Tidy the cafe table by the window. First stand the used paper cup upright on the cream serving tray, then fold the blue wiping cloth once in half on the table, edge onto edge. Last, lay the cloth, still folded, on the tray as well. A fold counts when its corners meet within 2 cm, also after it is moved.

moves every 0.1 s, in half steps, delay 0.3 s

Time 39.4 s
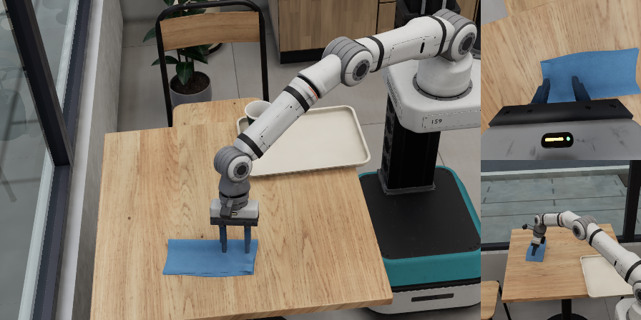C542 R479847553497596473400500510044e550763624

R502510499500498500500
R507528498500494500500
R509540498500492500500
R506538500500494500500
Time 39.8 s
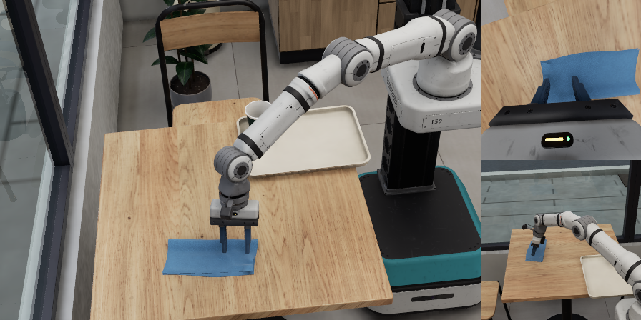C542 R479847553497596473400500509044e550763624

R502526501
hold
R502510501
hold
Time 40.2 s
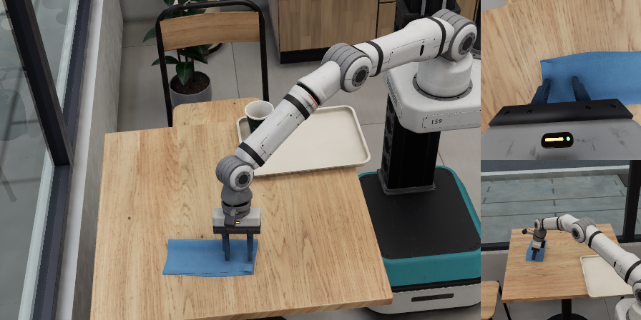C542 R480854552498596473400500505044e549766623

hold
R500512500
R500514500500500500496
hold
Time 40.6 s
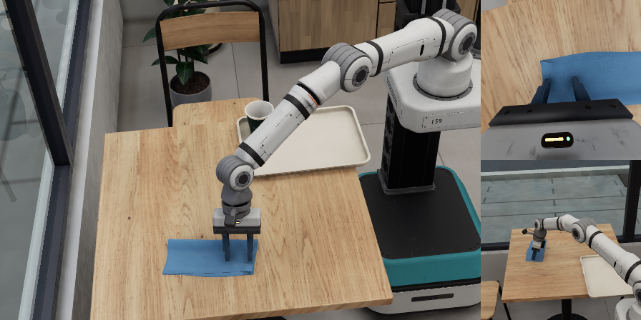C542 R480854552498596472400500505044e549767623

R502512501502500501492
hold
R500514500500500500496
hold
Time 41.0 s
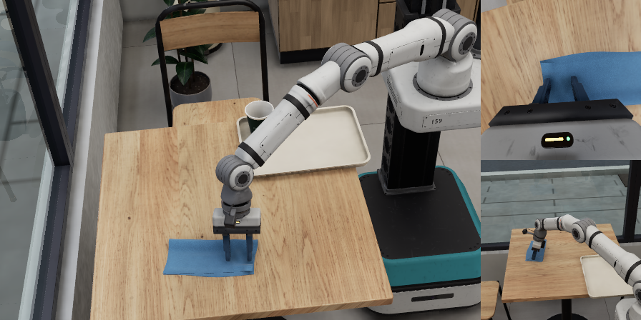C542 R480854552499596472400500505037e549767623

R500512500502500501495
R500512500502500501500
R500514500502500501496
R499512502500500500500
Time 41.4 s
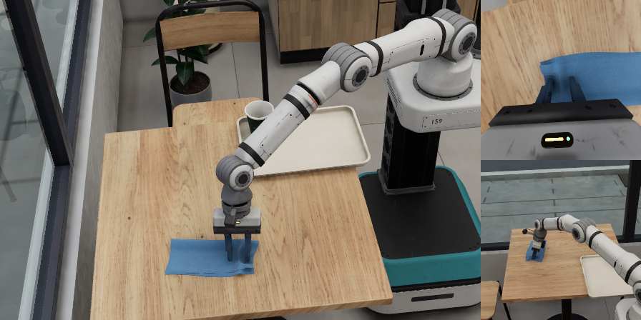C542 R480854552499596472400500505029e549767623

R499512502500500500490
R500512500500500500490
R500514500502500501492
R500514500502500501493
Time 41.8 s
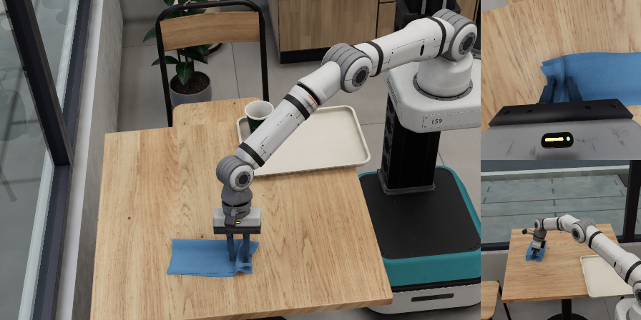C542 R480854552499596472400500505020e549767623

hold
hold
hold
hold
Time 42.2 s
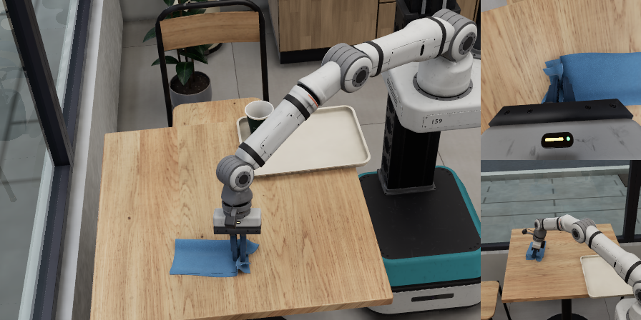C542 R480854552499596472400500505008e549767623

R498512501
R498500501
R499482502
R500460500500500500495
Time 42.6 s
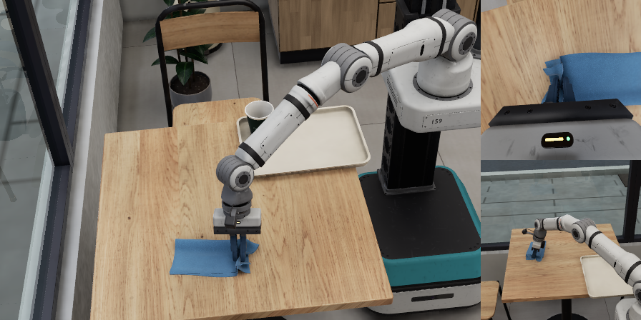C542 R480854552499596472400500505008e549767623

R500440500
R500434500
R500438500
R502460501
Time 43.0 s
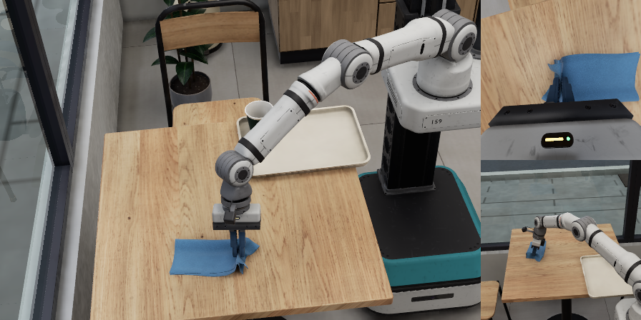C542 R480849552499596472400500505005e550764623

hold
R500500500
hold
hold
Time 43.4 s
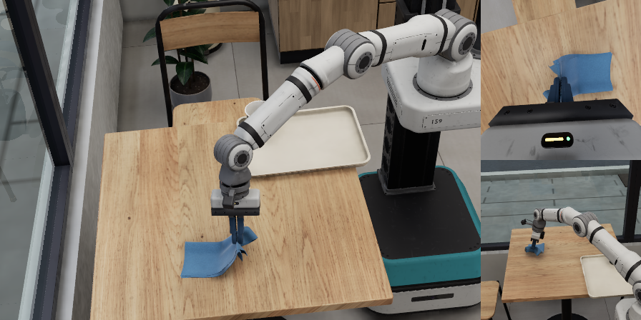C542 R480838552499596472400500505003e551758624

hold
hold
R500476506
R501446513
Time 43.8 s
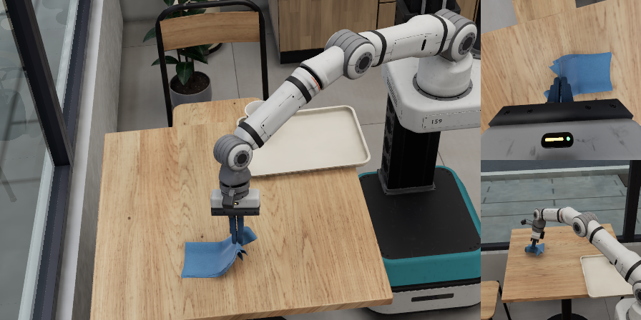C542 R480838552499596473400500505003e551758624

R501416519
R503404521
R503398528
R503400536
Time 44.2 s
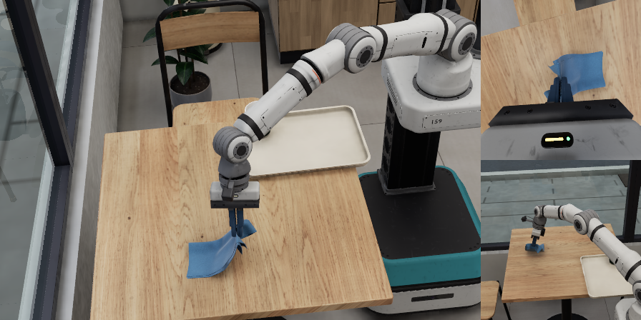C542 R480831554499596472400500505003e552754625

R505408553500498500500
R507422568500494500500
R507440584500494500500
R508460597500494500500
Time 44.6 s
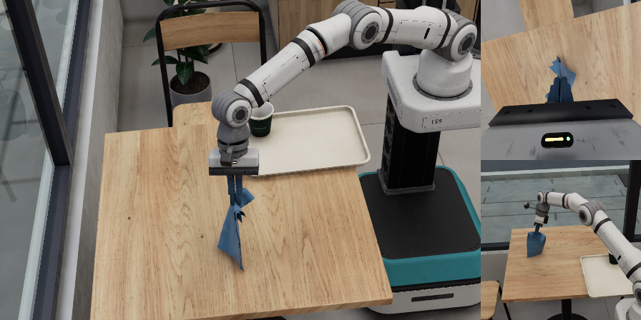C542 R481811560499596472400500505003e555741630

R509478601500494500500
R511492606502494499500
R510500606502494499500
R510502606
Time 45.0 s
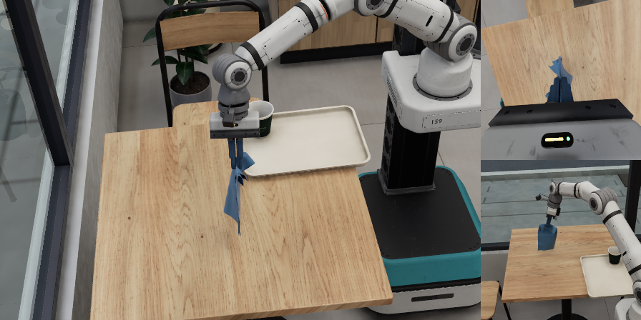C542 R482799579499596472400500501003e559726642

R509500608500496500500
R511500608500494500500
R509502608502494501500
R510502606502494501500
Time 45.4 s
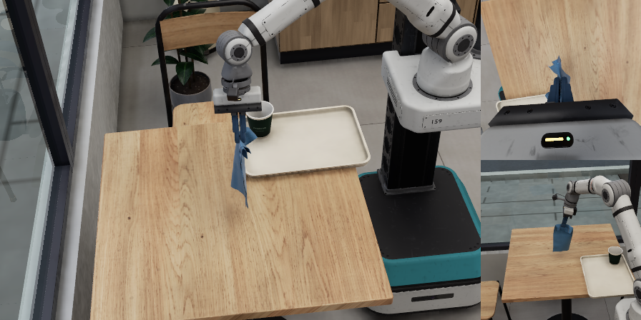C542 R484799601501596472400500497003e563715653

R510502604500494500500
R511500602501494498500
R509500591
R510504573502496501500
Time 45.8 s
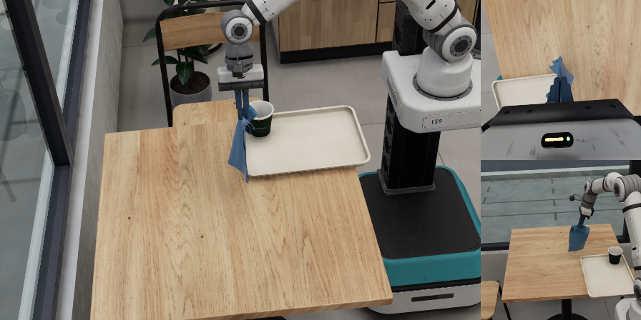C542 R486799623502596472400499493003e567709664

R528522544
R548540521
R562552508
R567556505
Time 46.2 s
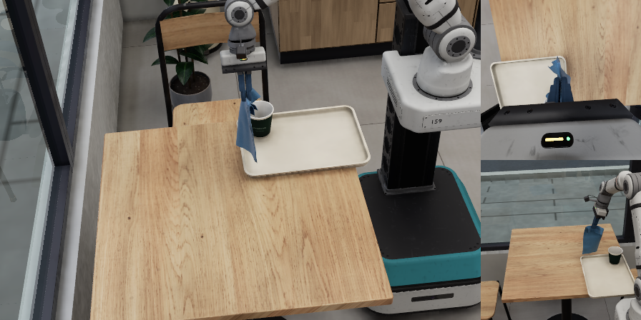C542 R489800641502596472401500490003e569705673

R569558506
R569558506
R568556508
R566556507
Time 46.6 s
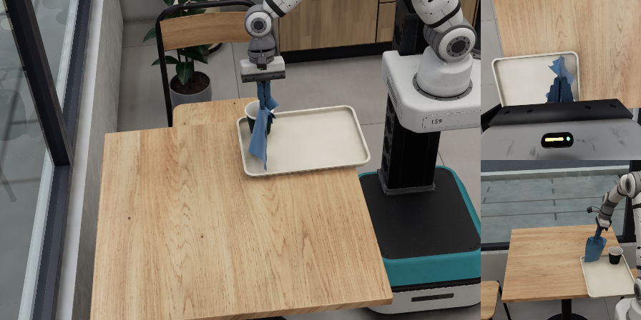C542 R502811643502596473401499490003e574702674

R568556508
R568558508
R568558508
R566558507
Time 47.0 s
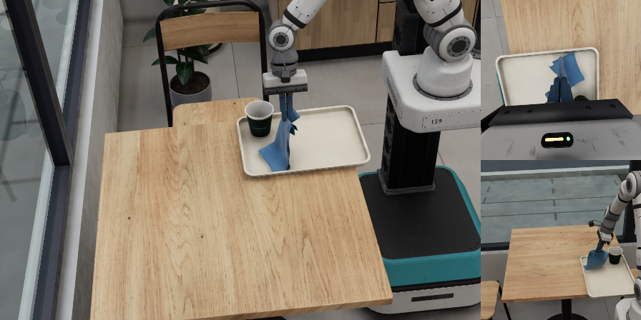C542 R516823644502596473401499490003e577700674

R566560507
R563562506
R554564506
R543564503
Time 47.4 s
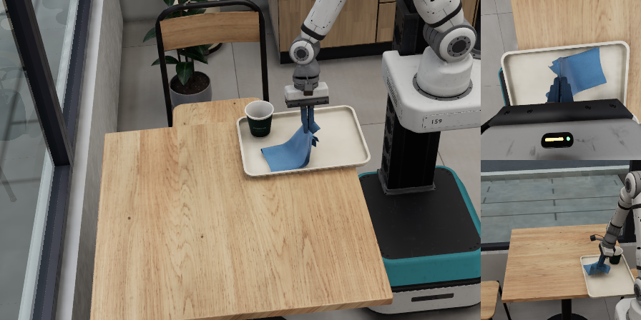C542 R530836646502596473401499490003e577700673

R526558503
R514546504
R503524503
R502508501
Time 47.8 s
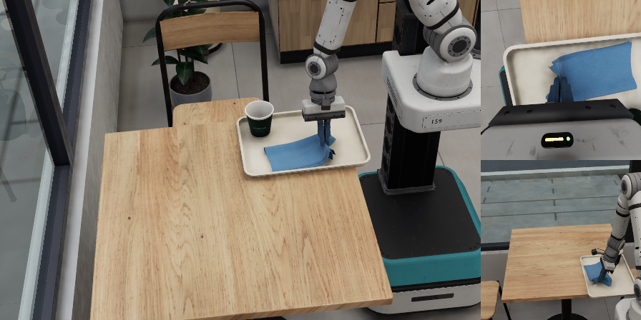C542 R541849647503596473401500490003e571705671

hold
hold
hold
R497510497501500498511
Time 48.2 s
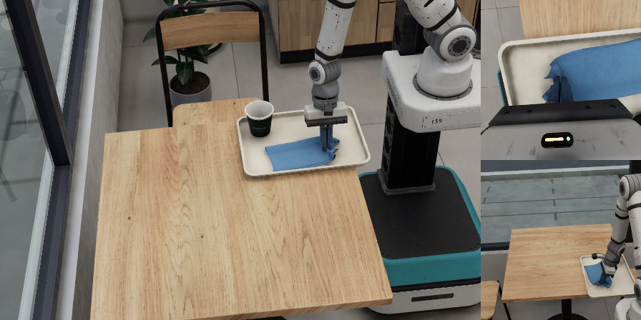C542 R541853647502596472401499490003e566708670

R495512497501500498523
R490512497
R485512496
R488512497
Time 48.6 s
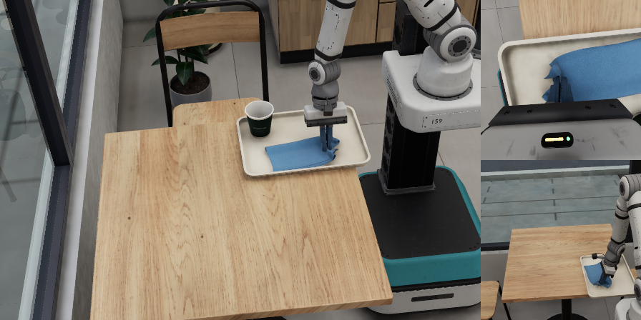C542 R541853647503596472401500490003e566708670

R492512498
R495512497
hold
hold
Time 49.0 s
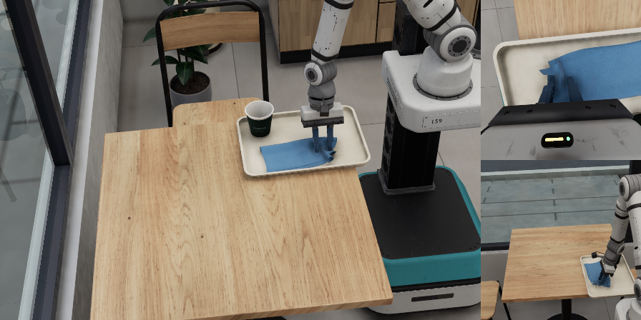C542 R539853647503596472401500490026e565708670

R490512497499500502511
R485510496499500502521
R478510496
R478510496
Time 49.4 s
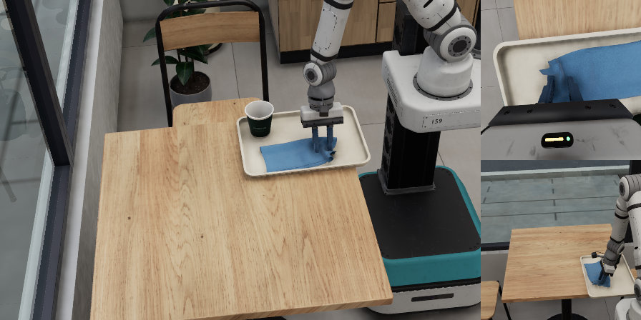C542 R539853647503596473401501490026e565709670

R479510494
R477510494
R474510495
R478510496
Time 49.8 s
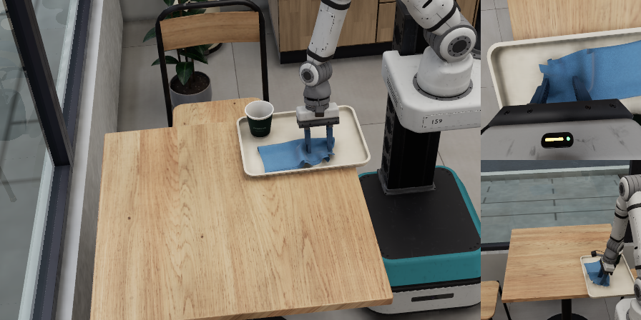C542 R536853647503596472401501490046e564709670

R485510496
hold
hold
hold
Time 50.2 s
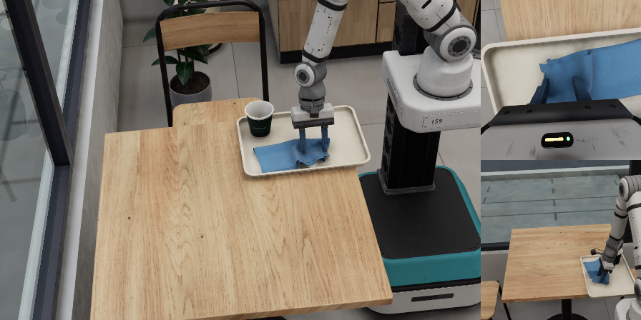C542 R532853646503596472401500490046e563710670

R488510499
R482510499
R479510501
R481510503
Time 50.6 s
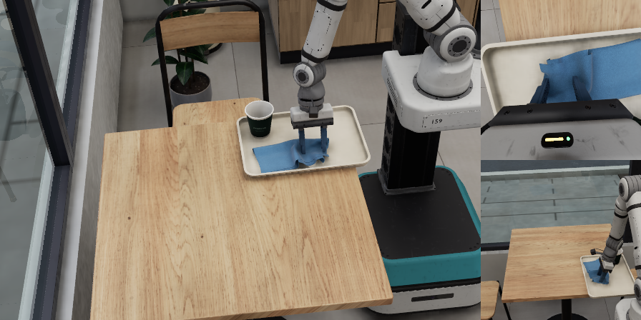C542 R532853646503596472401500490046e563710670

hold
hold
hold
R494508498502500494500
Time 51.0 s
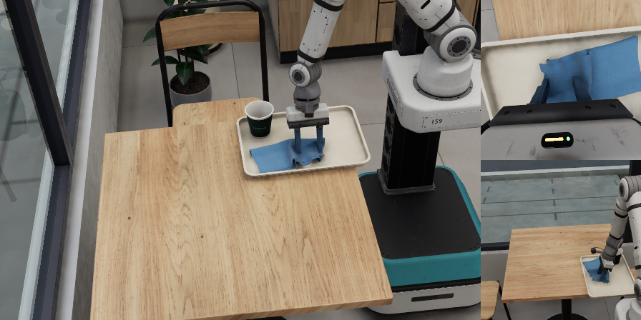C542 R529853647503596472401500490046e562711670

R496504499502500484500
R496502499502500478500
R498500499502500476500
R500498500504500476500
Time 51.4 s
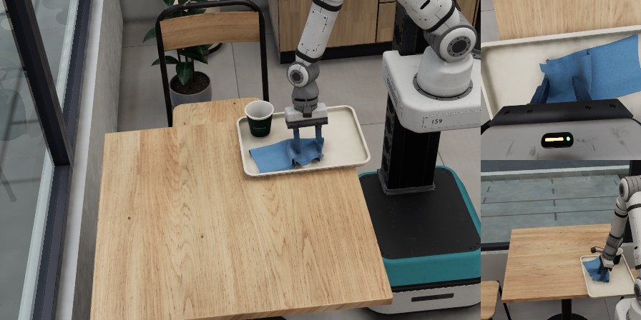C542 R529853647506596473401503490046e562711671

R500498500504500476500
R500500500502500484500
hold
hold
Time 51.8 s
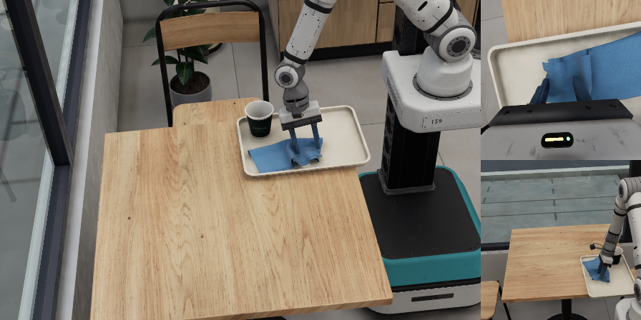C542 R528852647521594474402519490047e559714671

R496506499
R490508499
R486510498
R486508498
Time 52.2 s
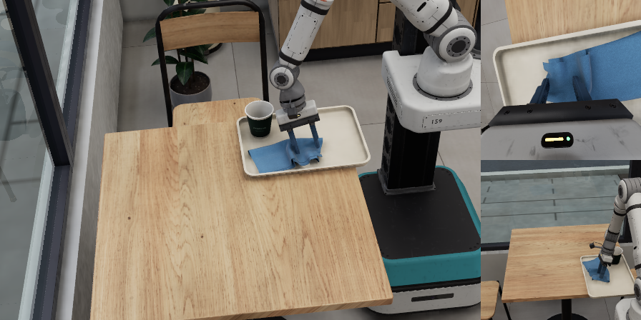C542 R528851647525593475403523490047e557715670

hold
hold
R498508499
hold
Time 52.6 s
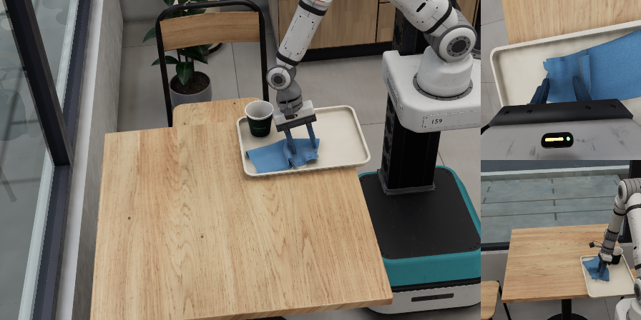C542 R526851647525593475403523490046e557716670

R500506500
R507486498
R517468492
R537470479
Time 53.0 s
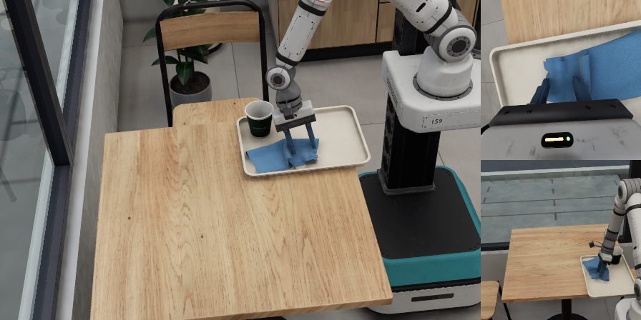C542 R526851647525593475403523490046e556716670

R552484468
R552496466
R542498474
R524498486
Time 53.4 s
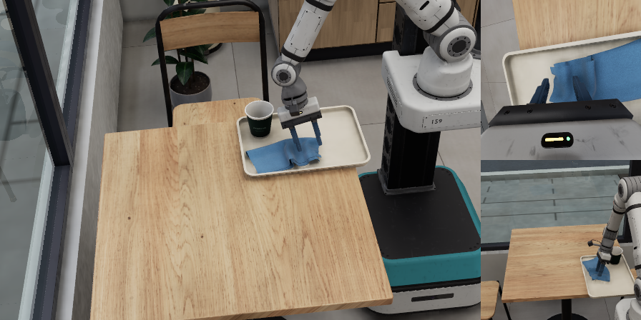C542 R531847644526593475403524490047e561712670

hold
hold
hold
R504516499
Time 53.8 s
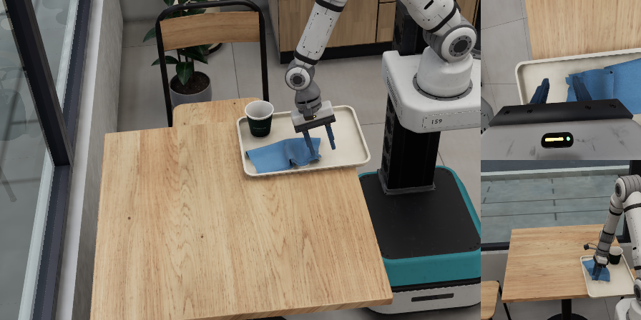C542 R538846639526593475403524490047e565710666

R506528500
R506532502
R504524501
R506514502
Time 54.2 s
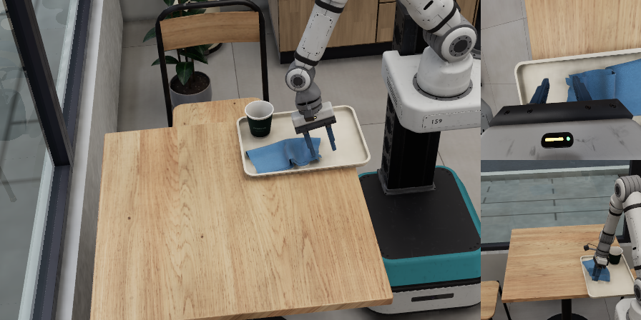C542 R539848639526593475403524490047e565710666

R514512504
R524510504
R533510507
R537510508
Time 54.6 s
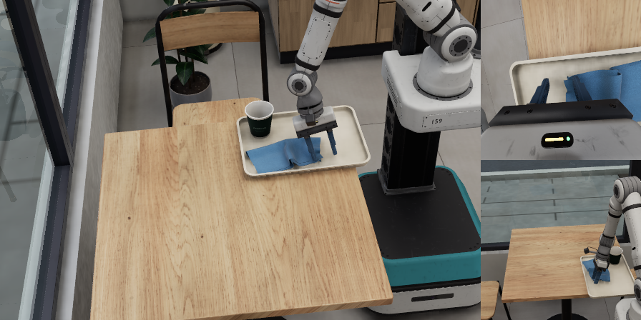C542 R540851639525594475403523490047e562712665

R539510508
R535510507
R530510506
R520510503
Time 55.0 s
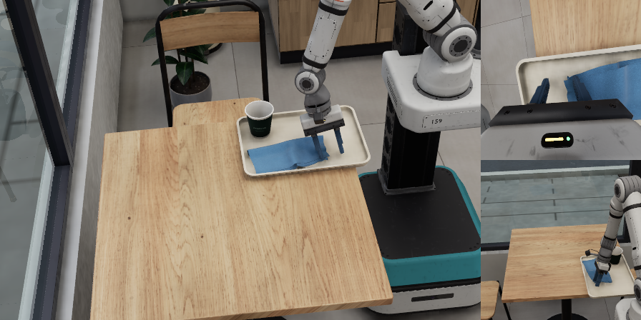C542 R545851641524594474403522490047e564711666

hold
hold
hold
R500510500
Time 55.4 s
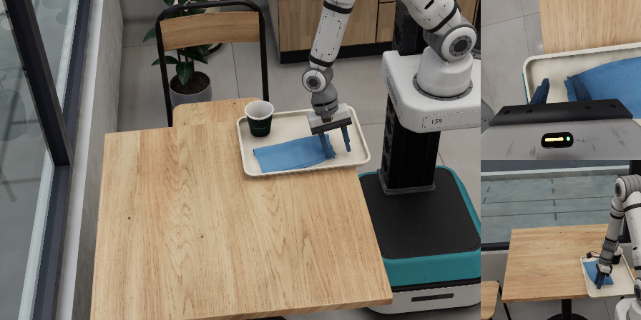C542 R549851642524594474403522490047e566709666

R496510501
R492508500
R489506501
R492490500
R496466499
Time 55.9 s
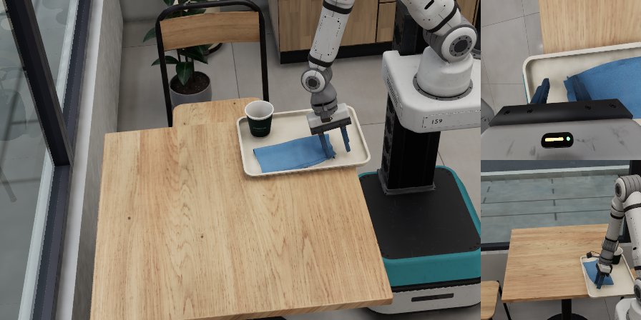C542 R549851642525594475403523490046e565709666

R499436498
R500412500
R500404500
R500404500
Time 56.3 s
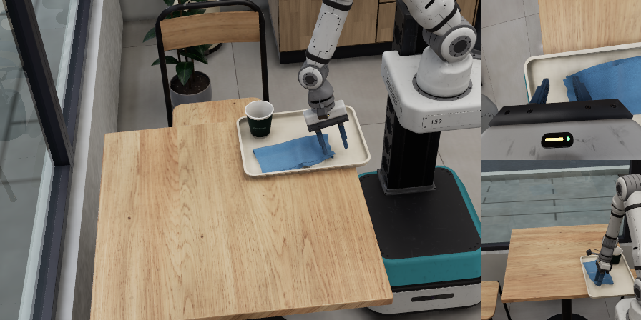C542 R547847642526593475403524490047e567708667

R500414500
R500430500
R500460500
hold
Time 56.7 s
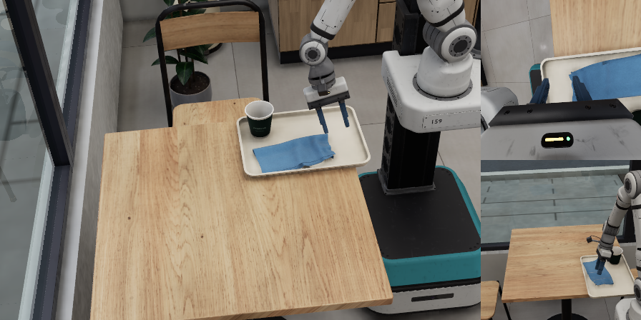C542 R547827642525593475403524490047e583698672

hold
hold
hold
hold
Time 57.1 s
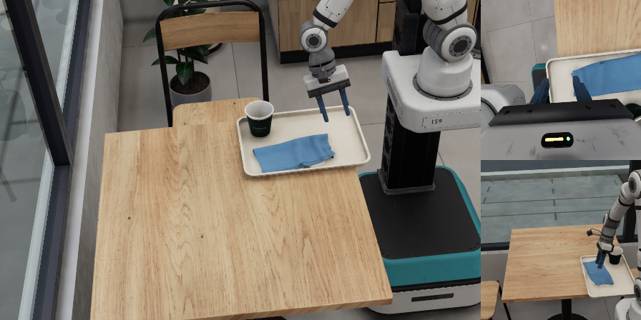C542 R547820642526593475403524490047e590694674

hold
hold
hold
hold
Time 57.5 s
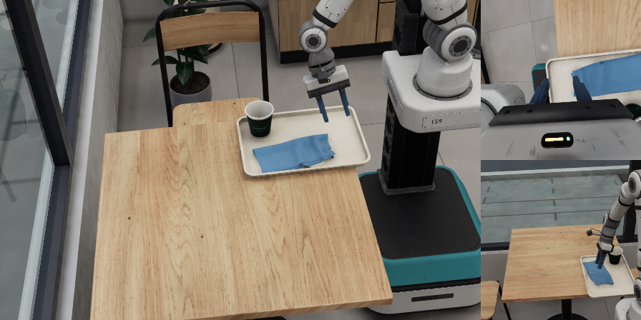C542 R547820642526593475403524490047e590694674

hold
hold
hold
hold
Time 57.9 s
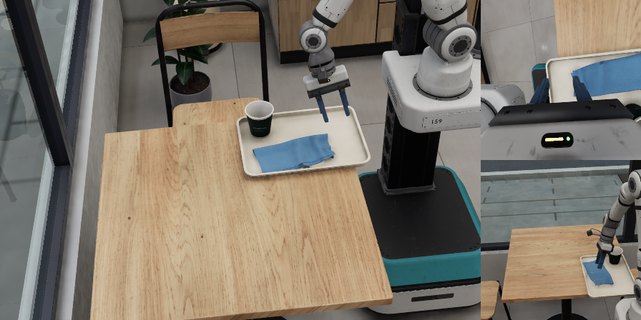C542 R547820642526593475403524490047e590694674

done
